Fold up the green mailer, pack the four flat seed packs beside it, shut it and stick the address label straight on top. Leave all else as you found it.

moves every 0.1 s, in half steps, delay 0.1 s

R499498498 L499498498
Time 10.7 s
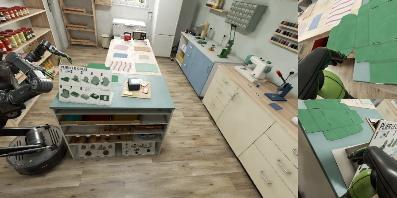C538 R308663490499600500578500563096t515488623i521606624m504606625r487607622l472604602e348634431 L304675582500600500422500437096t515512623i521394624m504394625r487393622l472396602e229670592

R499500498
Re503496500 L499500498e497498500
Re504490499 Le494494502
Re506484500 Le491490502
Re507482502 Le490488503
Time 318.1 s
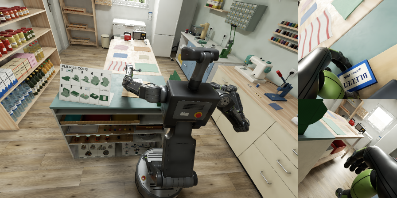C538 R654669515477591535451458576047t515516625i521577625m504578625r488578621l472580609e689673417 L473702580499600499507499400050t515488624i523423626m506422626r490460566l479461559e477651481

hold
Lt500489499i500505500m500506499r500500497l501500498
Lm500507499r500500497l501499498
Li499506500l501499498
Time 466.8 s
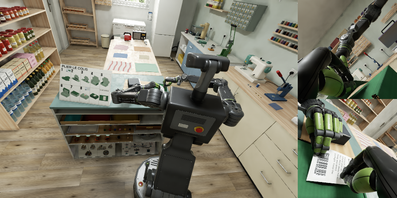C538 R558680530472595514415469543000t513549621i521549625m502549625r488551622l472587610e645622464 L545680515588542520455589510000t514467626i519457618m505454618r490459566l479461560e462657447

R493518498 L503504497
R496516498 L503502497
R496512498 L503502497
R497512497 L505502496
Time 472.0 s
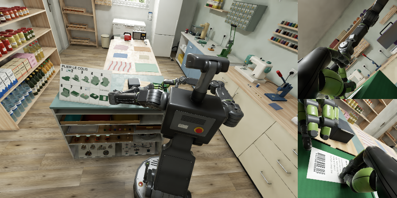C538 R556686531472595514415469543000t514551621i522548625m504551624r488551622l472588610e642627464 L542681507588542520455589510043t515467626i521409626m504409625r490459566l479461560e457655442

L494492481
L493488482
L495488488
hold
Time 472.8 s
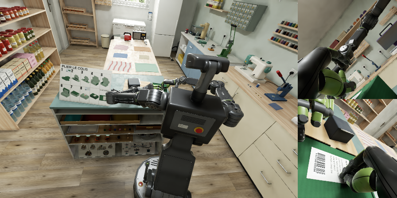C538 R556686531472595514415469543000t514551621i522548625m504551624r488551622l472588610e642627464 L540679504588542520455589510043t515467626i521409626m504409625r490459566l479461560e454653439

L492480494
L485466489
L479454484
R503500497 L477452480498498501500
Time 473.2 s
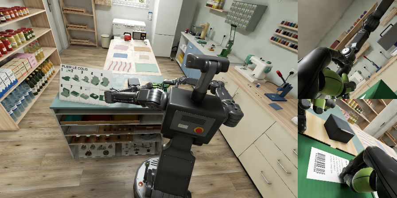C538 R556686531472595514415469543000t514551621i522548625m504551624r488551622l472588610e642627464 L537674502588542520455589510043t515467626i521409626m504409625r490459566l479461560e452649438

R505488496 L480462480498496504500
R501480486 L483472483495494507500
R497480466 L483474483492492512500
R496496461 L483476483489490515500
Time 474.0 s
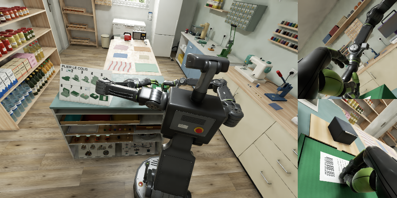C538 R555686525473595514415469543000t514550621i522548625m504550624r488551622l472588610e644622464 L527662496576560525440580492043t515467626i521409626m504409625r490459566l479461560e443621427

R503484497 L484480487489488515500
R499478477 L484482487490488513500
R495482439 L484482487489488515500
R498500433 L484482487490488516500
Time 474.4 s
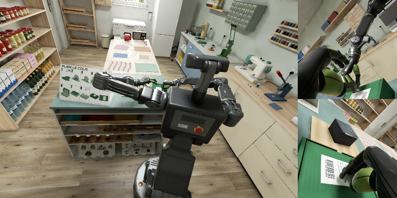C538 R555684519473595514415469543000t514551621i522548625m504551625r488551622l472588610e646615463 L523659494566570526433571479043t515467626i521409626m504409625r490459566l479461560e444607421

R503518463 L484484487490488516500
R502522490 L485486489489488515500
L488486492489488515500
R503496500 L486488493489488515500
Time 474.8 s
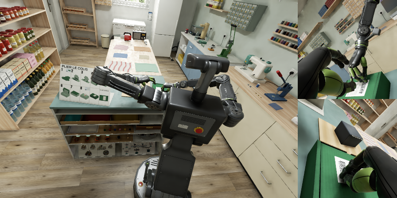C538 R555686514472595514415469543000t514550621i522548625m504550624r488551622l472588610e646613463 L519656492555580526427561467043t515467626i521409626m504409625r490459566l479461560e446595416

R503484500 L486488493489488515500
R488480502 L488486492490488516500
R466488500 L488486492490488516500
R462504498 L488488492489488515500
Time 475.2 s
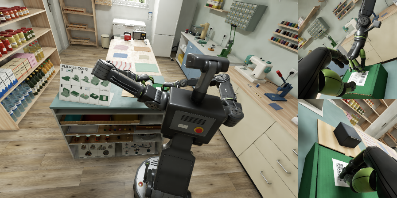C538 R551684515473595514415469543000t514551621i522548625m504551625r488551622l472588610e642611464 L515654491543587523425549456043t515467626i521409626m504409625r490459566l479461560e451584413

R479518497 L488490495489488515500
R496520498 L490490495490490516500
L492492497490488516500
R506498498 L492492499489488515500
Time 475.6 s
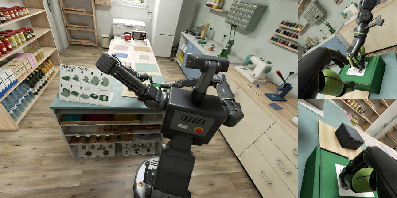C538 R548686515472595514415469543000t514551621i522548625m504550625r488551622l472588610e640613464 L512653490530593519424536445043t515467626i521409626m504409625r490459566l479461560e458574412

R502486499 L490492501489488515500
R486480499 L490494501489488515500
R460486500 L492494499492488515500
R459504501 L490494498492488515500e535464510
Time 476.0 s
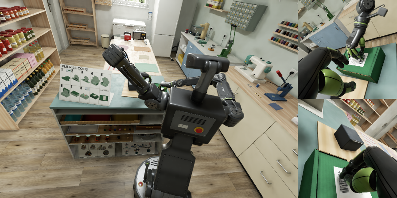C538 R544684516473595514415469543000t514551621i522548625m504551625r488551622l472588610e636611464 L509652490518597513426522436043t515467626i521409626m504409625r490459566l479461560e467564414

R479518500 L492494499489488515500e534466513
R499520498 L494496502490490513500
L498496501493492511500e525482510
R506498498e501508502 L500496500495494507500
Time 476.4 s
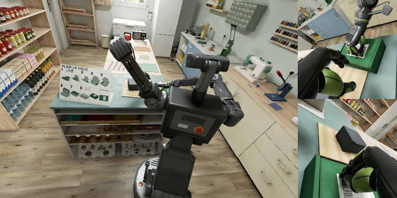C538 R541687516472595514415469543000t514551621i522548625m504551625r488551622l472588610e633613465 L507652490508599507430510429043t515467626i521409626m504409625r490459566l479461560e474558416

R504484499
R501478517e510528502
R503482553e513584502 Le500504500
R511504556e503602500
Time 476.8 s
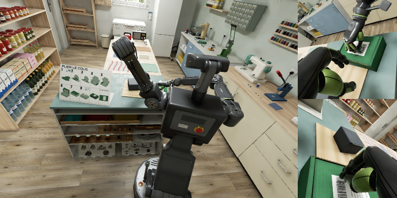C538 R541684521473595514415470543000t514551621i522548625m504551625r488551622l472588610e635622465 L507652490507600506431509428043t515467626i521409626m504409625r490459566l479461560e475558416

R512522529
R504522505e496538495
hold
hold
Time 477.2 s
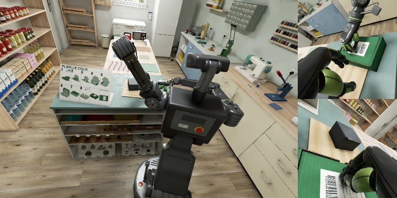C538 R543687525473595514415469543000t514551621i522548625m504550624r488551622l472588610e635631465 L507652490506600506431509428043t515467626i521409626m504409625r490459566l479461560e474557416

hold
hold
hold
hold
R500492497e502504499
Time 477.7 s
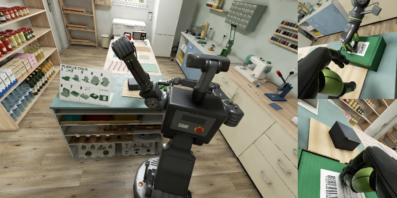C538 R543687525473595514415469543000t514551621i522548625m504550624r488551622l472588610e635631465 L507652490506600506431509428043t515467626i521409626m504409625r490459566l479461560e474557416

R505480496497500500500
R526480496490500503500
R546488495482500507500 L502496496501500502500
R535508494
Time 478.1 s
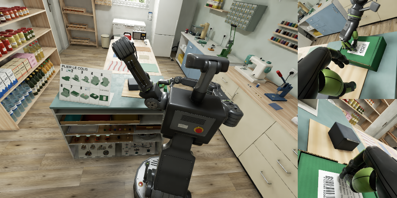C538 R546684525472595509416471545000t514551621i522548625m504551625r488551622l472588610e640633464 L507652491506600506431509428043t515467626i521409626m504409625r490459566l479461560e475557416

R512520495496500501500
R499514496
R499506496
R500494497
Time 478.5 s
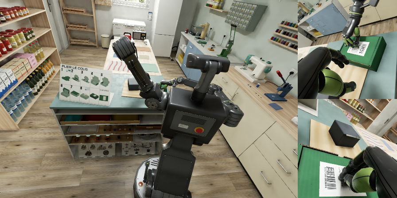C538 R549686525470595506416471546000t514551621i522548625m504550624r488551622l472588610e640635464 L507652490506600507431509429043t515467626i521409626m504409625r490459566l479461560e475557416

R498482501
R484482527
R469492550
R466504550
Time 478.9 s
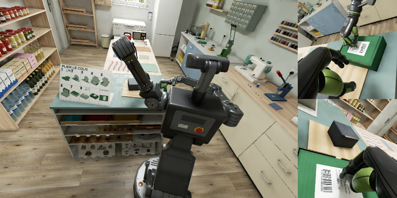C538 R547684528470595505416471546000t514551621i522548625m504551625r488551622l472588610e637635464 L507652491506600507431509429043t515467626i521409626m504409625r490459566l479461560e475557416

R481514527
R495520507
hold
R506504498
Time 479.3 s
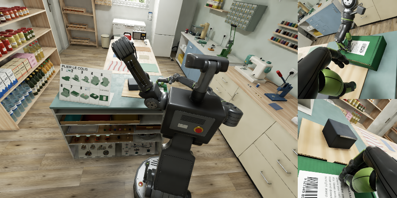C538 R542686535470595505416471546000t514551621i522548625m504550624r488551622l472588610e623639464 L506652490506600507431509429043t515467626i521409626m504409625r490459566l479461560e475557416

R503492497
R510484497
R533484495
R547496494
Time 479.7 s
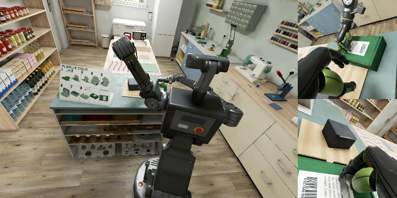C538 R544685535470595505416471546000t514551621i522548625m504551625r488551622l472588610e627638464 L506652491506600506431509428043t515467626i521409626m504409625r490459566l479461560e475557416

R532510494
R509518495
R499514498
R500506497
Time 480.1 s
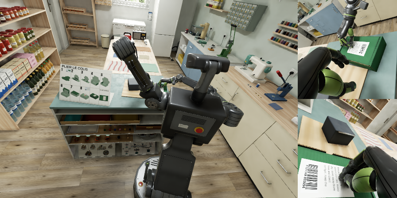C538 R549686535470595506416471546000t514551621i522548625m504550624r488551622l472588610e630639464 L507652490506600507431509429043t515467626i521409626m504409625r490459566l479461560e475557416

R500494497
R507484496
R532482494e531486500
R546492492
